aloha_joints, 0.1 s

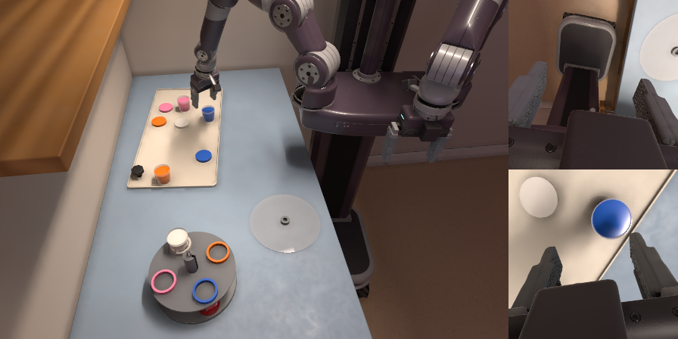R joints 121 35 25 97 -17 12 33, -172 -555 119, -16 -15 -98, -67 74 0, 74. L joints -34 -2 33 93 0 56 34, 349 -6 323, 0 0 -100, 0 -100 0, 94. Torso joints 768. Base. Camera 914 -360 853, -70 0 -72, 0 100 0
[-0.589, -0.043, 0.578, 1.626, 0.002, 0.980, 0.587, 1.00, 2.105, 0.603, 0.436, 1.690, -0.291, 0.210, 0.576, 0.78, 0.768, 0.000, 0.000, 0.000]

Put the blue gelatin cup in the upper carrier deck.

[-0.590, -0.042, 0.578, 1.625, 0.001, 0.980, 0.589, 1.00, 2.172, 0.670, 0.428, 1.642, -0.299, 0.180, 0.519, 0.78, 0.768, 0.000, 0.000, 0.000]
